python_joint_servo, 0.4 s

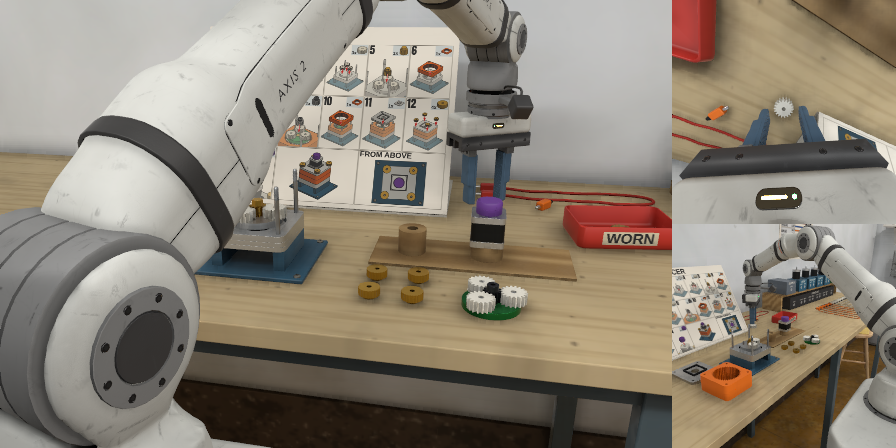R joints 19 53 60 0 68 -50, 718 -230 37, 0 0 -100, -51 86 0, 40. Torso joints 405. Base. Camera -222 -220 334, 91 21 -35, 22 -97 -1
arm.servo_j([0.335, 0.920, 1.046, -0.005, 1.179, -0.872])
arm.gripper.move(0.040)
torso.move(0.405)
base.move(0.000, 0.000, 0.000)

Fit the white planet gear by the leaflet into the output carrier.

arm.servo_j([0.336, 0.928, 1.057, -0.006, 1.160, -0.881])
